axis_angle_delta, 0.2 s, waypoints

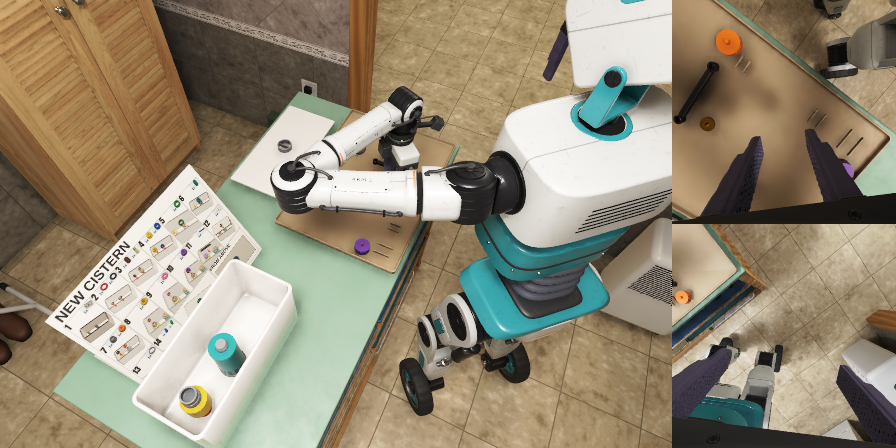R 336 -191 1179, 0 0 -100, 0 -100 0, 128. L 308 252 947, -1 0 -100, -100 -2 1, 51. Base. Camera -344 604 1849, 53 -16 -83, -30 -96 0

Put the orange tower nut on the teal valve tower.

right position: 0.0 -0.1 0.0; rotation: 0.90 0.44 -0.03 0.1
left position: 1.7 -4.7 -1.0; rotation: -0.53 -0.78 -0.34 0.7
base: 0.0 0.0 0.0
